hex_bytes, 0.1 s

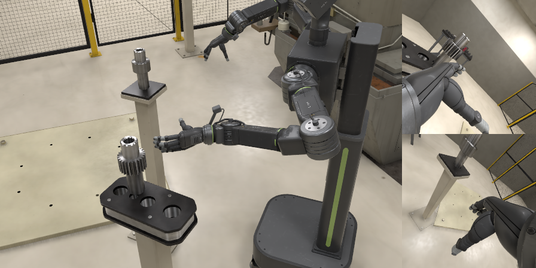R 40 787 1774, 0 100 0, -99 0 15, 81, tips 13 -10 103, 18 89 104, 3 90 105, -11 90 102, -24 88 86. L -135 715 1093, -84 0 55, 55 0 84, 81, tips 12 25 94, 18 -104 95, 3 -104 96, -10 -105 93, -24 -101 75. Camera 930, -2 56 83, 100 4 0

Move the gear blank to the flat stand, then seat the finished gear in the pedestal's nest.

80080080080080080000080080080080080080080080080080080080080080080080578673184A7FC7FC000800800800800800800800800800800800800800800800
